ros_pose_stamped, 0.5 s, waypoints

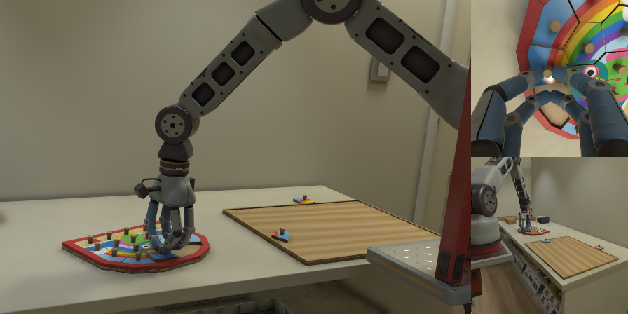R 657 484 35, 0 0 -100, 96 28 0, 6, tips 18 -13 146, 18 9 145, -18 6 145, -18 -5 145. Camera -451 1001 478, 84 -50 -20, -49 -87 9
pose: {position: {x: 0.6573, y: 0.4845, z: 0.0353}, orientation: {x: -0.599, y: -0.801, z: -0.001, w: 0.001}}
gripper: {position: 0.0065}
thumb: {thumb_x: 0.0182, thumb_y: -0.0130, thumb_z: 0.1459}
index: {index_x: 0.0184, index_y: 0.0095, index_z: 0.1454}
middle: {middle_x: -0.0184, middle_y: 0.0059, middle_z: 0.1454}
ring: {ring_x: -0.0184, ring_y: -0.0052, ring_z: 0.1454}

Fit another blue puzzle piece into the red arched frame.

pose: {position: {x: 0.6573, y: 0.4845, z: 0.0573}, orientation: {x: -0.599, y: -0.801, z: 0.001, w: -0.002}}
gripper: {position: 0.0000}
thumb: {thumb_x: 0.0182, thumb_y: -0.0038, thumb_z: 0.1423}
index: {index_x: 0.0184, index_y: -0.0042, index_z: 0.1393}
middle: {middle_x: -0.0184, middle_y: -0.0071, middle_z: 0.1390}
ring: {ring_x: -0.0184, ring_y: 0.0075, ring_z: 0.1390}
